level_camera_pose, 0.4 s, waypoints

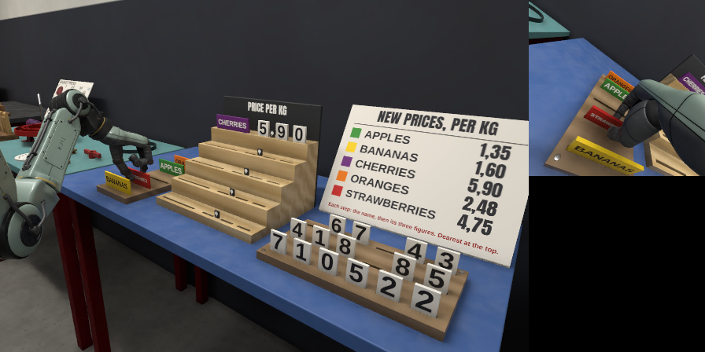R -371 318 969, 11 99 11, 68 -16 71, 5, tips 19 39 149, 21 74 150, 8 52 90, -13 49 80. Base. Camera 369, 1 31 95, 100 -2 0
R407580492511599511568484571005t500500500i500500500m500500500r500500500 B500500500

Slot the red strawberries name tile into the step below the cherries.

R407580492511599511568484571000t500507500i501493500
